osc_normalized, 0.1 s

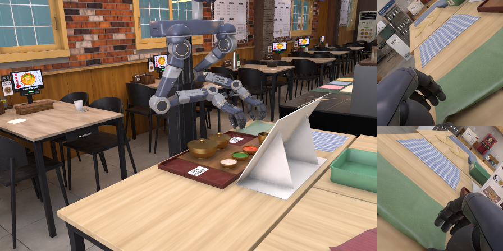R 307 -9 33, 25 3 -97, 96 11 25, 33, tips 15 23 125, 21 72 125, 4 70 125, -13 71 122, -28 74 110. L 307 189 31, 26 -3 -97, -96 9 -26, 34, tips 15 -22 125, 21 -71 125, 4 -72 125, -13 -69 122, -29 -72 110. Base. Camera 1225 -1452 547, -64 72 -28, 75 66 -4

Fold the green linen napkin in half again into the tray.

[0.000, 0.000, 0.000, 0.000, 0.000, 0.000, 0.23, 0.000, 0.000, 0.000, 0.000, 0.000, 0.000, 0.000, 0.000, 0.000, 0.000, 0.000, 0.000, 0.000, 0.000, 0.000, 0.000, 0.000, 0.000, 0.000, 0.000, 0.000, 0.25, 0.002, -0.009, -0.001, 0.000, 0.000, 0.000, 0.000, 0.000, 0.000, 0.000, 0.000, 0.000, 0.000, 0.000, 0.000, 0.000, 0.000, 0.000]
